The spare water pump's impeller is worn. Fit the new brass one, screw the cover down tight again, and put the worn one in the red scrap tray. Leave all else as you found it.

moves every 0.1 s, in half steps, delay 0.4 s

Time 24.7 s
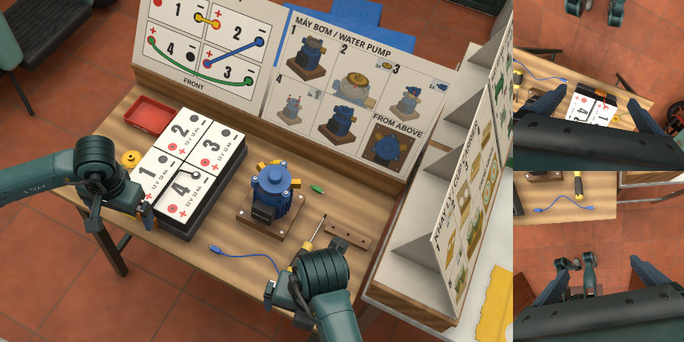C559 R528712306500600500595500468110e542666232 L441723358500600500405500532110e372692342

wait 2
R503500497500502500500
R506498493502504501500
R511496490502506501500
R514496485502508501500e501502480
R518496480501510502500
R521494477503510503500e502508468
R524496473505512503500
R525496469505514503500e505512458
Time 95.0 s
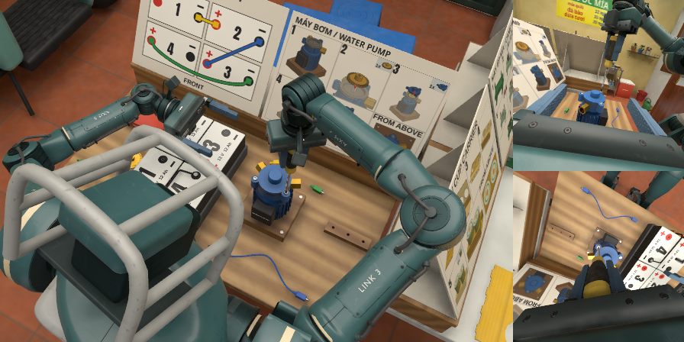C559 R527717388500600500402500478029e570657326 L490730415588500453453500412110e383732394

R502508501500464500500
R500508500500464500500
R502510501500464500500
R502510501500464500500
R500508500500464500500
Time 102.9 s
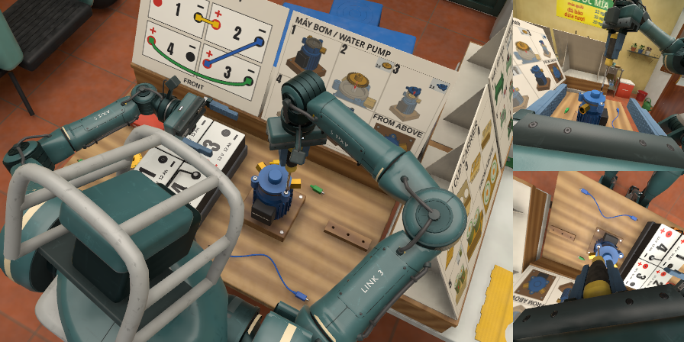C559 R527715388500600499400500493029e572660327 L491730415588500453453500412110e383732395

R500500500500592500500
R500498500500592500500e486472492
R500498500500592500500
R499498498500592500500
R501500498500588500500
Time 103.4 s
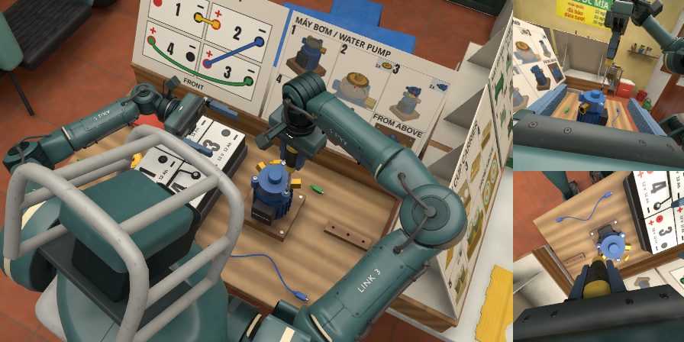C559 R527715387500600500429500571029e570655326 L491730415588500453453500412110e383732394

R500500500500556500500
R500500500500520500500
hold
hold
hold
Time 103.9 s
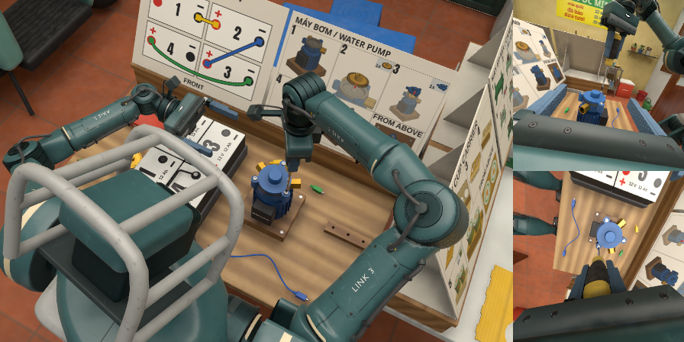C559 R527715387500600500502500600029e566649324 L491730415588500453453500412110e383732394

hold
hold
hold
R498500501
hold
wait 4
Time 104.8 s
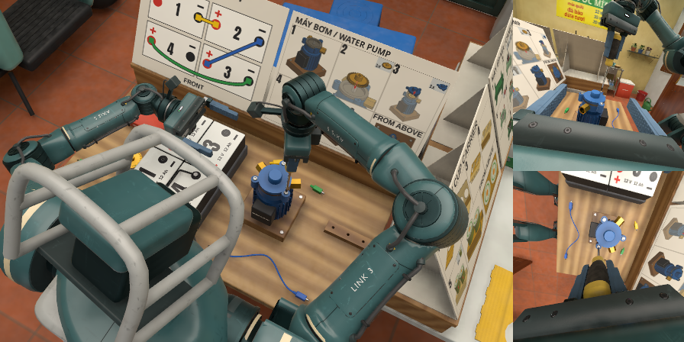C559 R527715387499600500506500600029e566648324 L491730415588500453453500412110e383732394

hold
hold
R500502500
R500504500
R500506500
R501506498
R501506498
R500506500
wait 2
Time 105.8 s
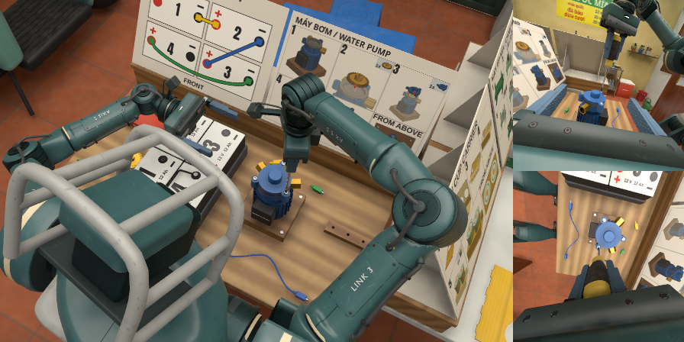C559 R527716387500600500506500600029e566649324 L491730415588500453453500412110e383732394

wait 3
R501506498
R501508498
hold
hold
R499510502498488499500
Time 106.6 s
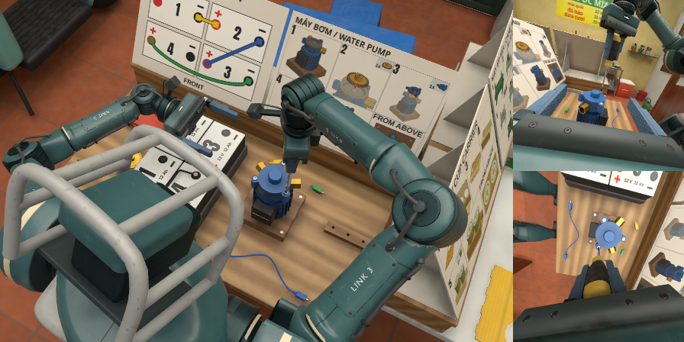C559 R527717387500600500506500600029e566649324 L490730415588500453453500412110e383732394

R500510500498464499500
R501508498500448500500
R504508499499442502500
R504510499499440502500
R500510500498440499500
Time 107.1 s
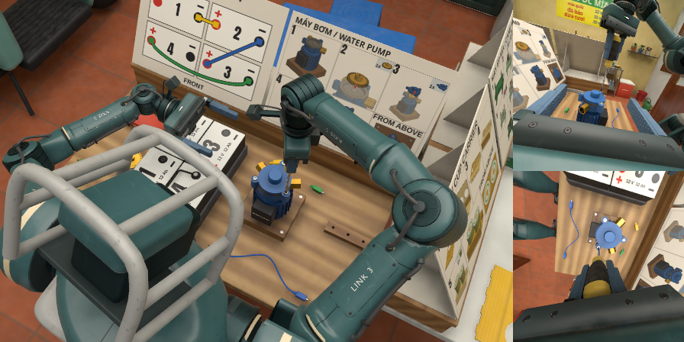C559 R527717387500600500494500600029e566649325 L490730415588500453453500412110e383732394

R498510501499440498500
R499508502498440499500
R504510499499440502500
R502510499499440502500
R501508498500440500500
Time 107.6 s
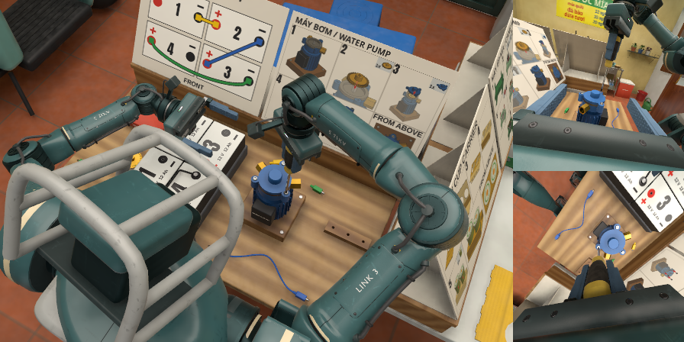C559 R527717387500600500449500586029e569653325 L491730415588500453453500412110e383732394

R502508499500440500500
R501510498500440500500
R499510502498440499500
R501510502498440499500
R500510500498438499500
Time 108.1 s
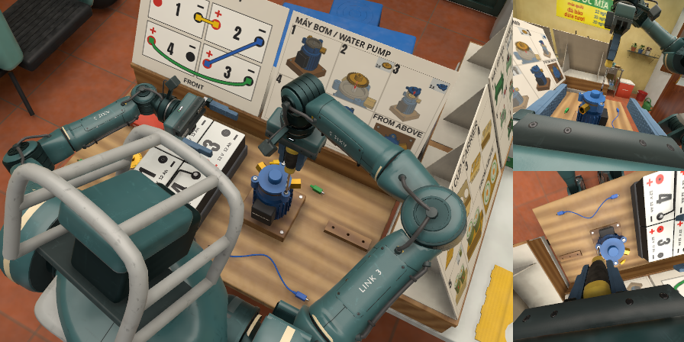C559 R527716387500600500412500547029e570657326 L490730415588500453453500412110e383732394

R501510498500440500500
R501508498500440500500
R501510498500440500500
R500510500498440499500
R500510500498440499500
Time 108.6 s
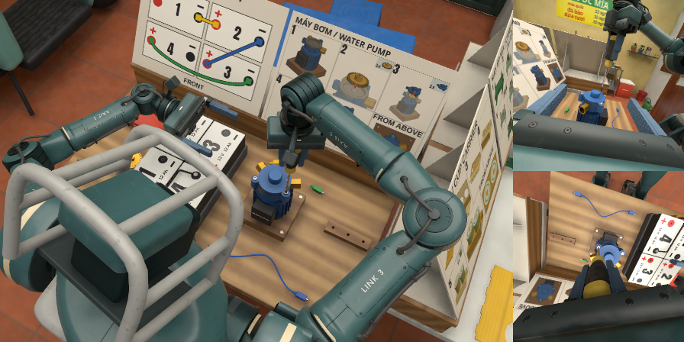C559 R527716388501600500401501489029e572661328 L490730415588500453453500412110e383732394

R504510501498440501500
R504510499499440502500
R501510498500440500500
R499510502498440499500
R502510501498440499500
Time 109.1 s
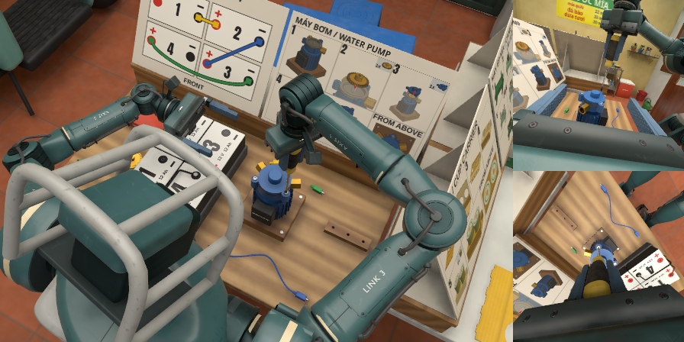C559 R527716388501600500418501443029e573664329 L490730415588500453453500412110e383732394

R501510498500440500500
R501508498500442500500
R500510500498440499500
R500510500498440499500
R500510500498440499500
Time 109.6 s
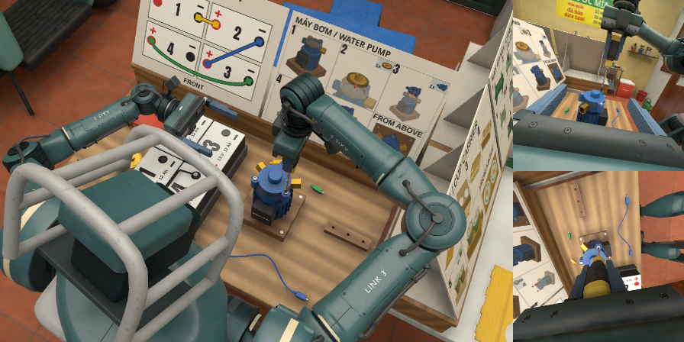C559 R527716387501600501464501407029e574668329 L490730415588500453453500412110e383732394

R504510501498440501500
R504510501498440501500
R501510498500440500500
R501510498500440500500
R500510500498440499500
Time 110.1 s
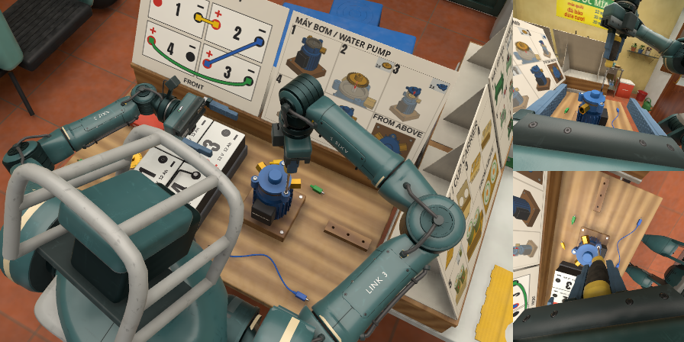C559 R527716388501600501512501401029e575670330 L490730415588500453453500412110e383732394

R502510501498440499500
R500508500498440499500
R500510500498440499500
R500510500498440499500
R502510499500440500500
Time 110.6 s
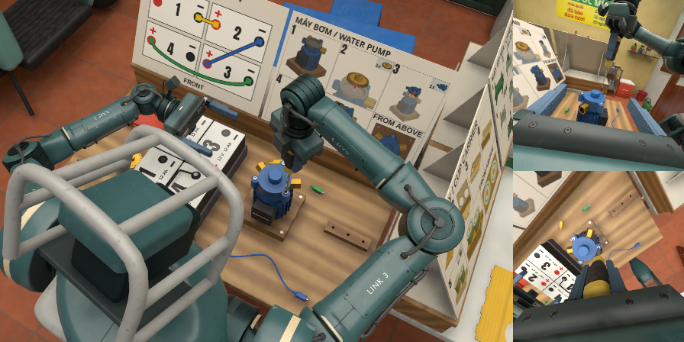C559 R527716387501600501561501421029e575673331 L490730415588500453453500412110e383732394

R501510498500440500500
R500510500498440499500
R502510501498440499500
R504504501498456501500
R500498500498482499500
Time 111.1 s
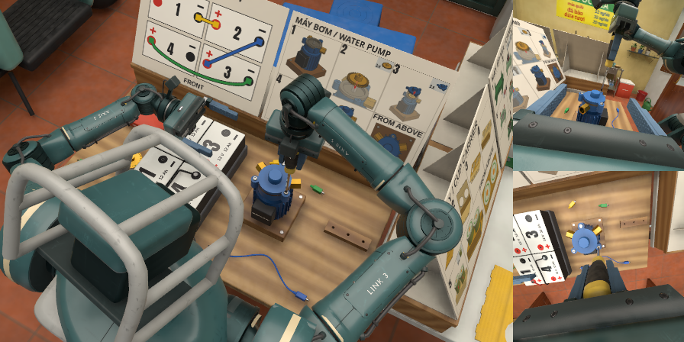C559 R527716387500600502593501464029e575675331 L490730415588500453453500412110e383732394

R501498502498502499500
R502498499500508500500
R501498498500508500500
R500496500
hold
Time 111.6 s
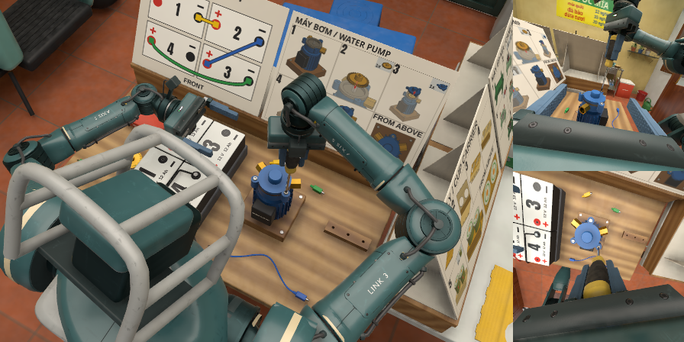C559 R527716387500600501600500499029e575677332 L491730415588500453453500412110e383732394

R500496500
R500496500
hold
hold
hold
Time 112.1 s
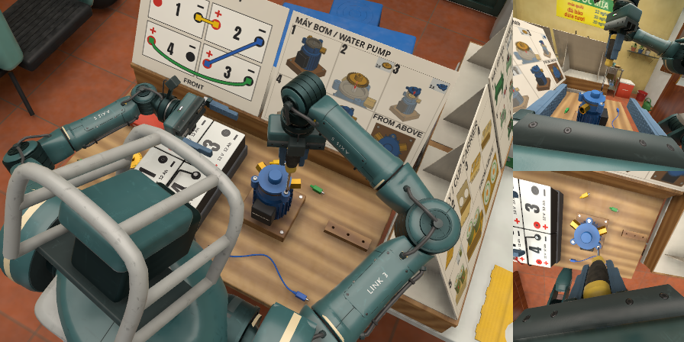C559 R527716387500600501600500494029e575677332 L491730415588500453453500412110e383732394

Re501488496
Re499466489
Re494448482
Re491444481
Re488446482
Re486446484
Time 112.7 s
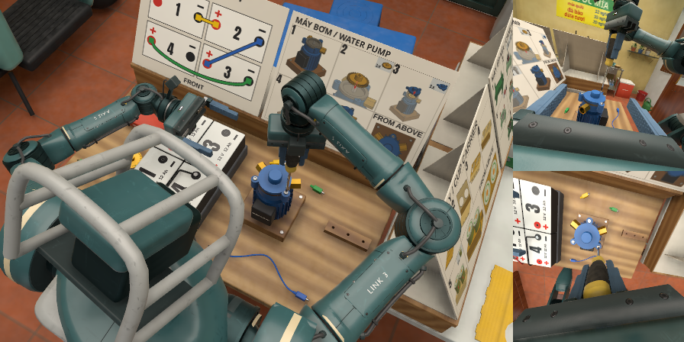C559 R527715388500600501600500494029e575676332 L491730415588500453453500412110e383732394

Re483450485
hold
hold
hold
hold
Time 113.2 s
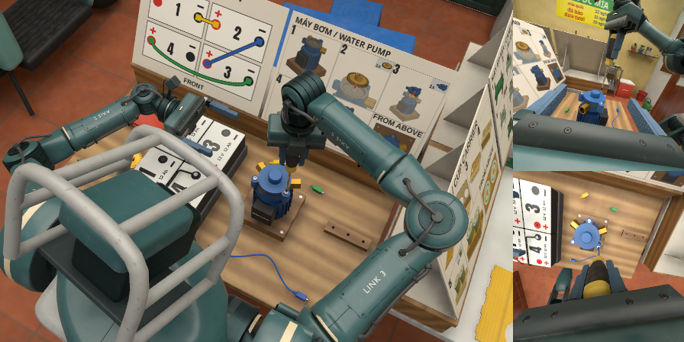C559 R527715388500600501600500494029e573662328 L491730415588500453453500412110e383732395

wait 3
R500498500500506500500
R500498500500538500500
R500500500500572500500
R500500500500590500500e489478493
R500500500500592500500
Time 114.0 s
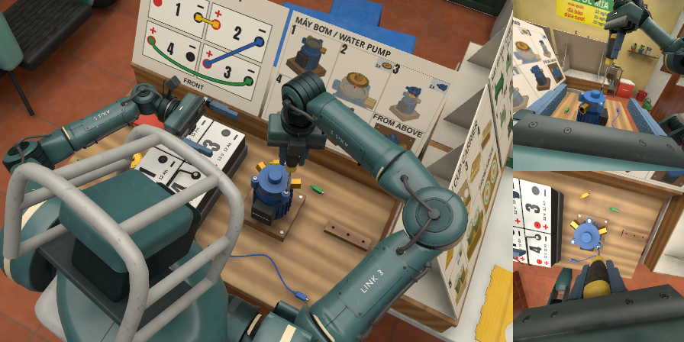C559 R527715388500600501600500494029e571658327 L491730415588500453453500412110e383732394

R499498502500592500500
R501500498502592501500e488476493
R501500498502592501500
R500498500500592500500
R502500501499592502500e482476497
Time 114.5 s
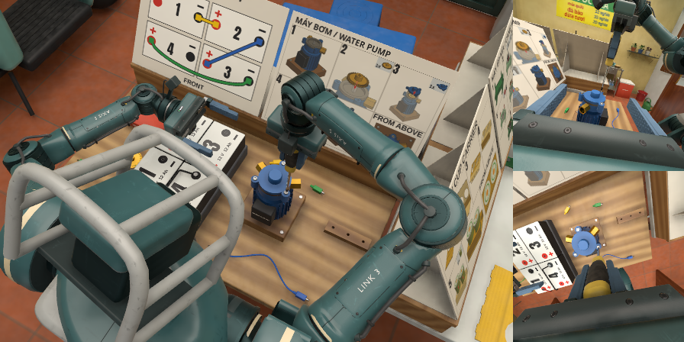C559 R527715388501600500573500431029e569654326 L491730415588500453453500412110e383732394

R499500502500594500500
R500498500500592500500
R500498500500592500500
R500500500500592500500e477474492
R500500500500592500500
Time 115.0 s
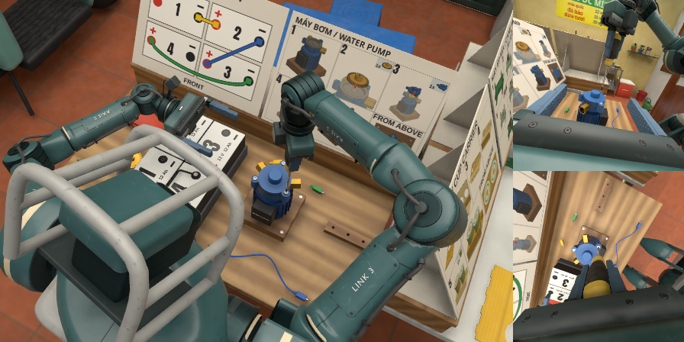C559 R527715388500600500505500400029e566648324 L491730415588500453453500412110e383732394

R500498500500592500500
R500498500500594500500
R500500500500592500500e486488496
R500500500500592500500e499498498
R500500500500592500500e501500498
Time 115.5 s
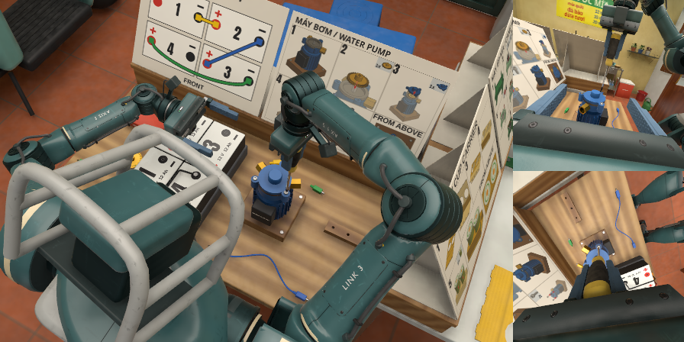C559 R527715388501600500428500430029e560642323 L491730415588500453453500412110e383732394

R501500498500592500500e502502499
R501500498500592500500e502500499
R500500500500592500500e502500501
R500498500500592500500e498496501
R500500500500592500500e496498499
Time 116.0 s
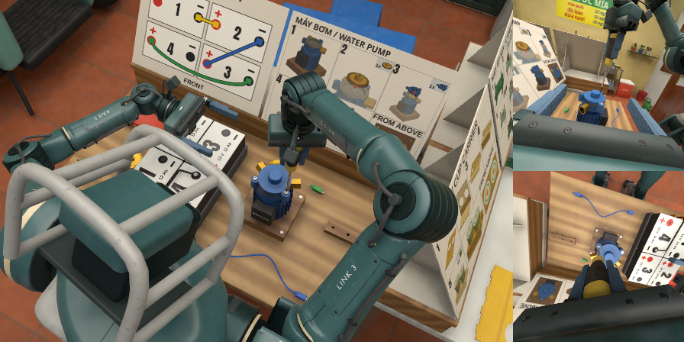C559 R527715388500600500400500509029e557640322 L491730415588500453453500412110e383732394

R500500500500594500500e500502500
R500500500500592500500e500500500
R499498502500592500500e502500501
R498500499500588500500e500500500
R498500499500556500500
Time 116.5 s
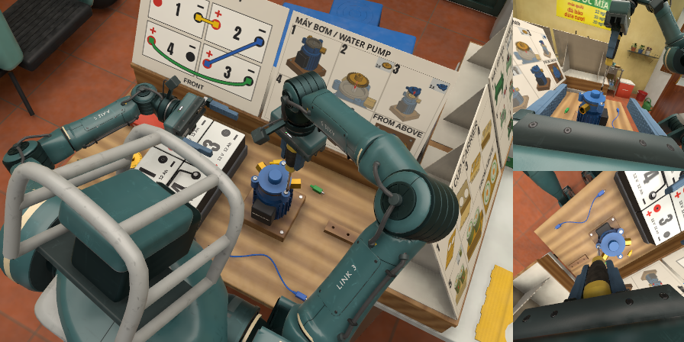C559 R527715387500600500448500586029e557640322 L491730415588500453453500412110e383732394

hold
hold
R502500501500500500500
hold
hold
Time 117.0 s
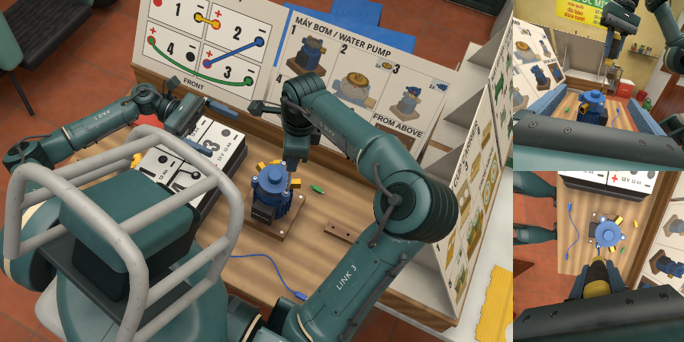C559 R527715387500600500512500599029e557639322 L491730415588500453453500412110e383732394

hold
hold
R498498499
hold
hold
R498500499
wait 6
R500504500
R500506500
R500506500
R500504500
R500506500
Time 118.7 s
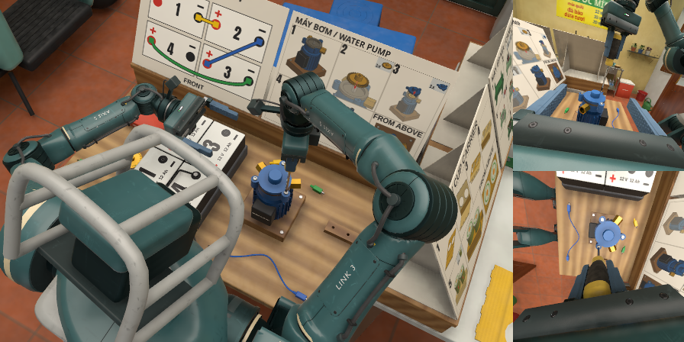C559 R527715387500600500513500599029e557639322 L491730415588500453453500412110e383732394

hold
hold
hold
hold
hold
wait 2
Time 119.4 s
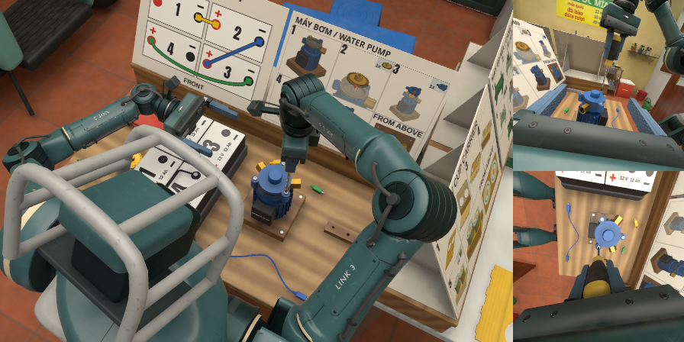C559 R527716387500600500513500599029e557639322 L490730415588500453453500412110e383732394

hold
R500508500
hold
R500508500500488500500
R500508500500464500500
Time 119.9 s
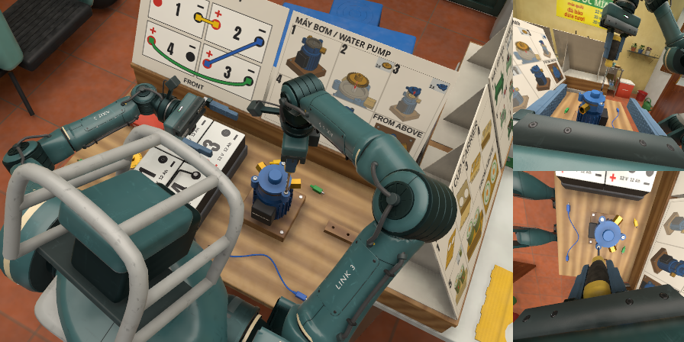C559 R527716387500600500513500599029e557639322 L490730415588500453453500412110e383732394

R504508501499446502500
R502508501499442502500
R500508500500442500500
R500508500500440500500
R500508500500440500500
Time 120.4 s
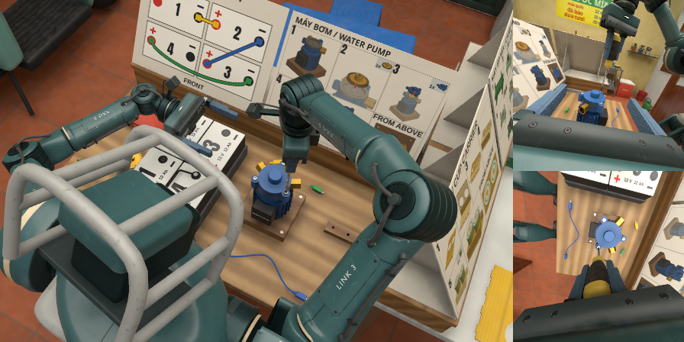C559 R527716387500600500501500600029e558640323 L490730415588500453453500412110e383732394

R500508500500440500500
R500510500500440500500
R504508501499440502500
R504508501499440502500
R500508500500440500500
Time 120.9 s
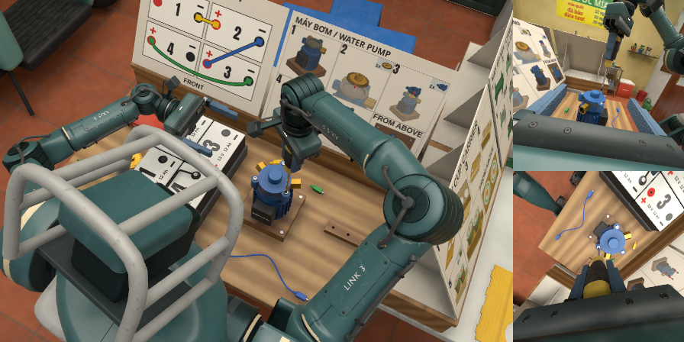C559 R527716387500600500445500584029e563646324 L491730415588500453453500412110e383732394

R500508500500440500500
R500510500500440500500
R500510500500442500500
R500508500500440500500
R504508501499440502500
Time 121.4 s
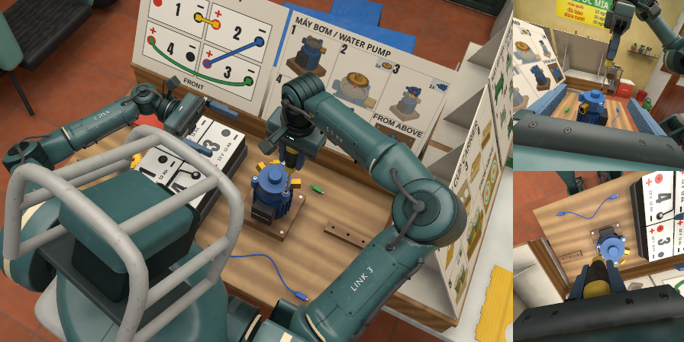C559 R527716388500600500412500548029e566649325 L491730415588500453453500412110e383732394

R504508501499440502500
R500510500500440500500
R500508500500440500500
R500510500500442500500
R504508501499442502500
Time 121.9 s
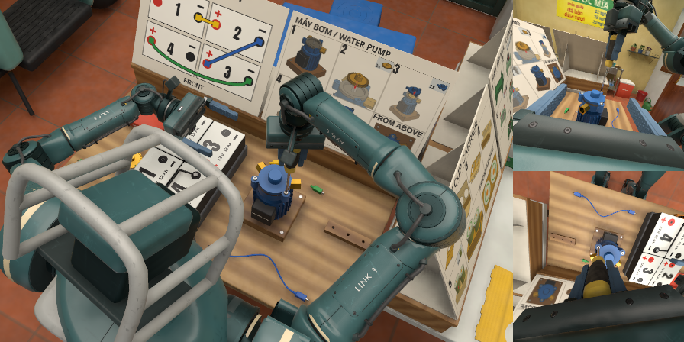C559 R527716388501600500400501496029e569654326 L490730415588500453453500412110e383732394

R500508500500440500500
R500510500500440500500
R500508500500440500500
R504508501499440502500
R504510501499440502500
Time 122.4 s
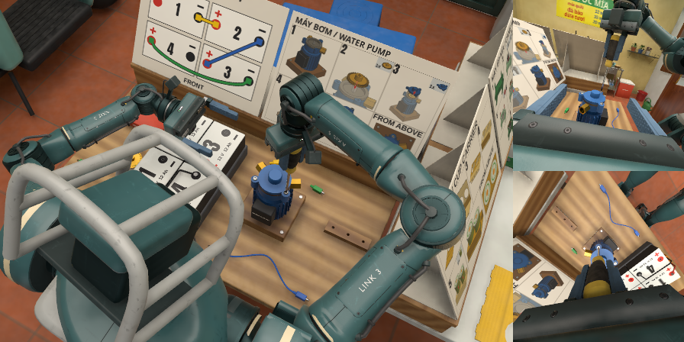C559 R527716388501600500417501445029e571658327 L490730415588500453453500412110e383732394

R500510500500440500500
R498508499501440498500
R502508501500440500500
R500510500500440500500
R500510500500440500500
